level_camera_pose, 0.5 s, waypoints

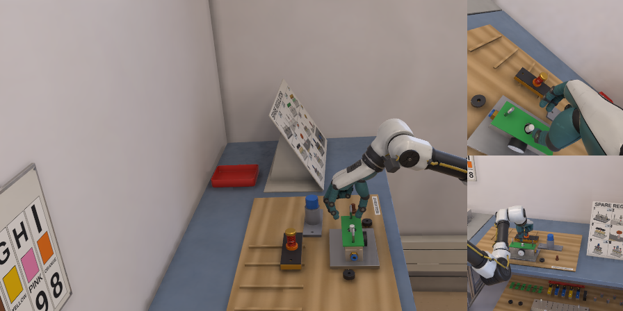R 205 658 1133, -6 100 0, -99 -6 15, 38, tips 15 20 124, 24 73 125, 6 73 125, -10 40 66, -22 39 59. Base. Camera 776, -4 39 92, 99 12 0
R551665533494600500401494515038t500500500i500500500m500500500r500500500l500500500 B500500500

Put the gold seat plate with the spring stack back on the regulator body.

R526664534498600500401498516062t500487500i500513500m500513500l501500500
